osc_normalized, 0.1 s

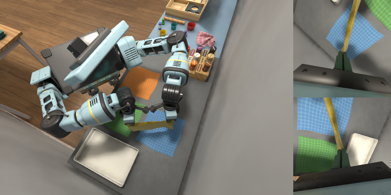R 496 61 192, 23 -11 -97, 87 -42 26, 2. L 580 235 196, 23 -11 -97, -87 43 -26, 2. Base. Camera 736 47 927, -41 19 -89, 50 87 -4

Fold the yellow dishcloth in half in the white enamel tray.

[0.000, 0.000, 0.000, 0.000, 0.000, 0.000, 1.00, 0.000, 0.000, 0.000, 0.000, 0.000, 0.000, 1.00, 0.000, -0.003, -0.020]
